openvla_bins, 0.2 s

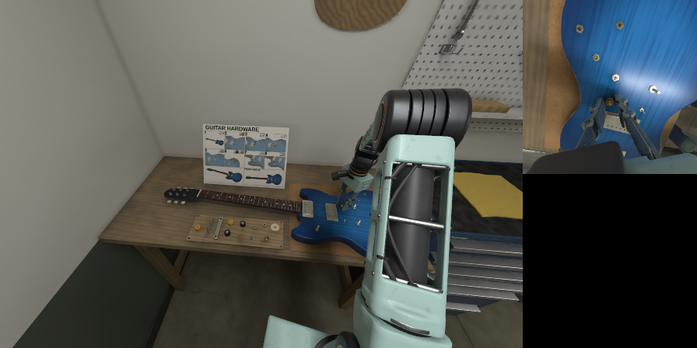R 346 125 783, 0 74 67, 38 62 -69, 24. Base. Head 15 42. Camera 687, 0 -74 -67

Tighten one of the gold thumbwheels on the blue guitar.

128 129 129 128 129 129 44 128 128 128 128 128
